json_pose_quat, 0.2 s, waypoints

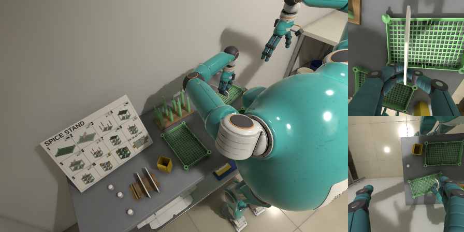R 301 -281 339, 0 0 -100, 0 100 0, 126, tips 0 -75 146, 12 74 147, -12 74 147. L 419 -95 105, -4 10 -99, 21 -97 -11, 0, tips 0 7 144, 12 -7 146, -12 -7 146. Base. Camera -174 498 883, 60 -26 -76, -52 -85 -12
{"right": {"position": [0.301, -0.281, 0.339], "rotation": [0.002, 0.000, 1.000, 0.001], "gripper": 0.126, "thumb": [0.000, -0.075, 0.146], "index": [0.012, 0.074, 0.147], "middle": [-0.012, 0.074, 0.147]}, "left": {"position": [0.419, -0.095, 0.105], "rotation": [0.052, -0.993, -0.107, 0.015], "gripper": 0.000, "thumb": [0.000, 0.007, 0.144], "index": [0.012, -0.007, 0.146], "middle": [-0.012, -0.007, 0.146]}, "base": [0.000, 0.000, 0.000]}

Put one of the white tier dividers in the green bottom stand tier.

{"right": {"rotation": [0.002, 0.000, 1.000, 0.002]}, "left": {"position": [0.431, -0.137, 0.086], "rotation": [0.055, -0.992, -0.112, 0.012], "thumb": [0.000, -0.019, 0.128], "index": [0.012, 0.017, 0.132], "middle": [-0.012, 0.016, 0.133]}}
